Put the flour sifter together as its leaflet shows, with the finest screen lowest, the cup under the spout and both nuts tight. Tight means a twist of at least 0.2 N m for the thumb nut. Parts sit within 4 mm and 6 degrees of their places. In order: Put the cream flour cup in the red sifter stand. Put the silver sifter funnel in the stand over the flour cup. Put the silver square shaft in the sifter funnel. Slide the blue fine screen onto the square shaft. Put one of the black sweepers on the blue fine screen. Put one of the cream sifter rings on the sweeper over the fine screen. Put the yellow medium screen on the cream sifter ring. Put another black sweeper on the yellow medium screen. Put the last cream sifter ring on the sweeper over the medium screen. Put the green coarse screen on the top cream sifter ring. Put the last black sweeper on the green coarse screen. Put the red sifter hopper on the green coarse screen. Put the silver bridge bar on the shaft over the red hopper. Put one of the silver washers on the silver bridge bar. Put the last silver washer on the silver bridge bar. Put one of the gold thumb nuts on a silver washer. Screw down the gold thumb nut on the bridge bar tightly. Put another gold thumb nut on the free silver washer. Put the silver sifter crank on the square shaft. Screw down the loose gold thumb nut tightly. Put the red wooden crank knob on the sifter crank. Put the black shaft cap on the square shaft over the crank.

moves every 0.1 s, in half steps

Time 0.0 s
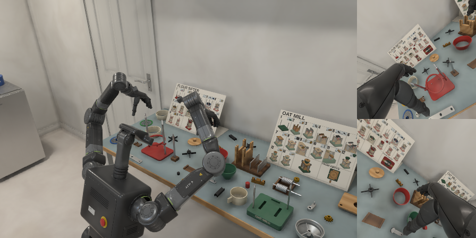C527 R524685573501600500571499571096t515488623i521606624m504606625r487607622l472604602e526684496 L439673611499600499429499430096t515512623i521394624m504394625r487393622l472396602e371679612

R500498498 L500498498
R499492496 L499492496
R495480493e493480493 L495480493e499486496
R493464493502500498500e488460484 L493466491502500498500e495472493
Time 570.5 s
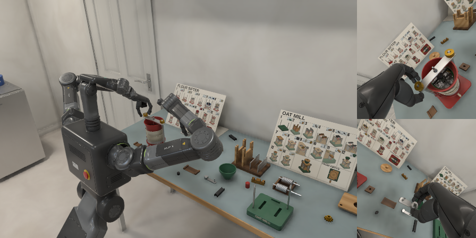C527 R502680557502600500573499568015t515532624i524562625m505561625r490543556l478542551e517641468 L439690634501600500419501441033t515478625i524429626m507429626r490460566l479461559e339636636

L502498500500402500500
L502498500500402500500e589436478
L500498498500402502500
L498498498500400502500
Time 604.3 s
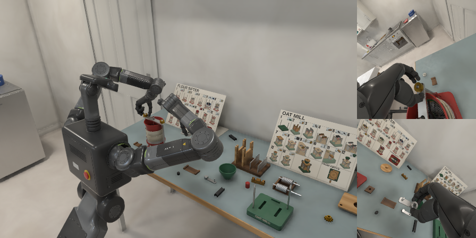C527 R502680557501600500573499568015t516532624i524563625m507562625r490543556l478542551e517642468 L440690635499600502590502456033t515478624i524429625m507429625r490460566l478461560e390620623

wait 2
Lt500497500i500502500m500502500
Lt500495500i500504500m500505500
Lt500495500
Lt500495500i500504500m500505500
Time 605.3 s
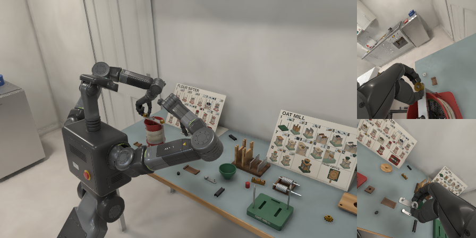C527 R502680557502600500573499568015t515533624i524563625m506562625r490543556l478542551e517642468 L440690634499600502590502456022t515473625i524436625m507436626r490460566l478461560e390620623

L498500500500518500500t501487497i499504499m499506498r500500498l501500498
L498500498500530500500t501482495i499505498m499509497r500500497
L496498497500538500500t501484495i499506498m500508497l501500497
L496498499500550498500i499507498m500508497r500500497l501500497
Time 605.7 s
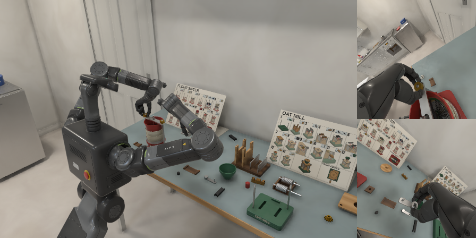C527 R502680557501600500573499568015t515533624i524563625m506562625r490543556l478542551e517642468 L440690634499600502579502439019t516470624i524436625m506436625r490460563l479461558e387619624

L496498501500560500500t499486496r500500497
L496498501500564500500l500500498e458492510
L498498502500564500500r500500497l500500498
L498498502500564500500
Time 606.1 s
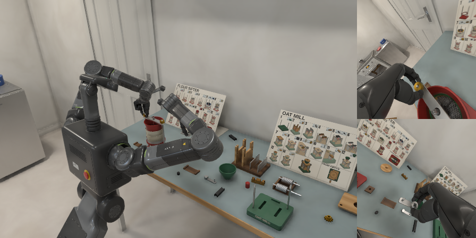C527 R502680557501600500573499568015t515533624i524563625m506562625r490543556l478542551e517641468 L440690634500600502546502411019t516470624i524437625m506437625r490460560l479461555e379618626

L498498502500564500500r500499497l500499498
L498498502500564500500e441508517
L498498502500564498500
L498498502500564498500t500482495i499507498m500508497r499499498l500499498
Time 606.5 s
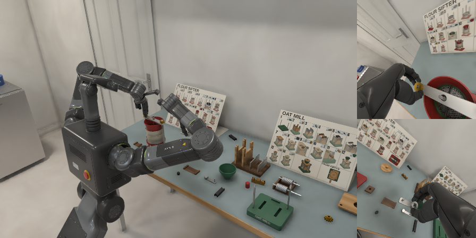C527 R502680556501600500573499568015t515533624i524563625m506562625r490543556l478542551e517642468 L440690634500600502500502400019t516471624i524437625m506437625r490459558l479460553e367620629

L498498502500564500500t500483495i499506498e434524520
L498498502500564500500t500481494i499507498m500509497
L498498502500562500500t500479493i499508497m500509496r500498499l500499499
L500498502500562500500t500478492i499509497m500510496
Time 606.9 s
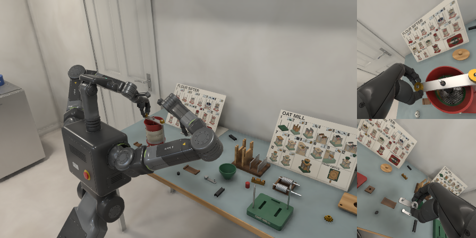C527 R502680557502600500573499568015t515533624i524563625m506562625r490543556l478542551e517642468 L440690634501600501456502410018t516471624i524437625m506437625r490458556l478459551e353626633

L500498502500562500500e441538513
L500498502498556500500
L500498502498546500500
L500498502500534500500
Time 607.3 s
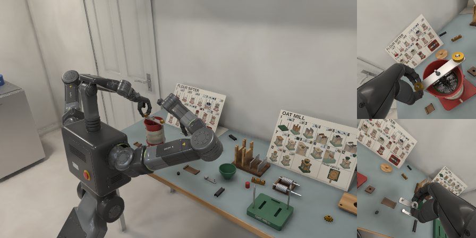C527 R502680557502600500573499568015t515533624i524563625m506562625r490543556l478542551e517642468 L439691634501600501424501435018t516470624i524437625m506437625r490457556l478458551e343633636

L500498502500524498500
L500498502498514500500
Rt502510497m500495498
Lt498479493i498509497
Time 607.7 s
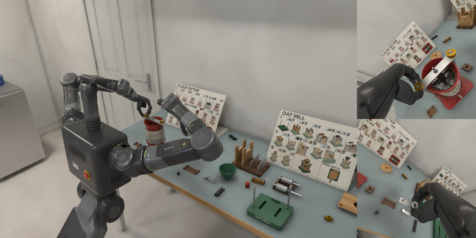C527 R502680557502600500573499568015t515533624i524563625m506562625r490543556l478542551e517642468 L439691635501600501417501445018t517470624i524437625m506437625r490457556l478458551e341636636

hold
hold
L502498500500504500500
L502498500500510500500
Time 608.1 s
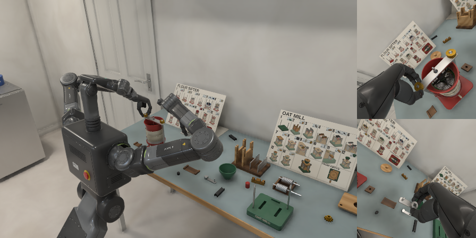C527 R502680557502600500573499568015t515532624i524563625m506562625r490543556l478542551e517642468 L439691635501600501416501445018t517471624i524437625m506437625r490457556l478458551e341636636

L500498502500516500500
L500498502500520500500e490506500
L502498500498522500500
L502498500498524500500t497478492
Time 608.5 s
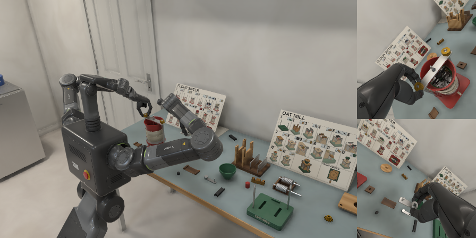C527 R502680557502600500573499568015t515532624i524563625m506562625r490543556l478542551e517641468 L439690635501600501410501457018t517471624i524437625m506438625r490457556l478458551e339638637

L500498502498520500500
L500498502500514500500
L502498500
hold
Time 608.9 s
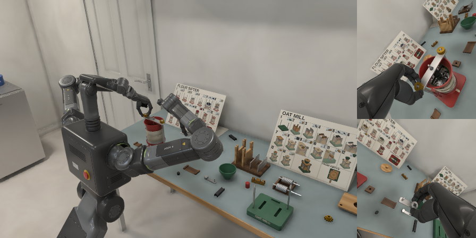C527 R502680557502600500573499568015t515532624i524563625m506562625r490543556l478542551e517641468 L439691635501600501406501467018t517470624i524437625m506438625r490457556l478458551e337640637

hold
L502498502498506500500t496479493
L502498502498510500500
L500498502500516500500
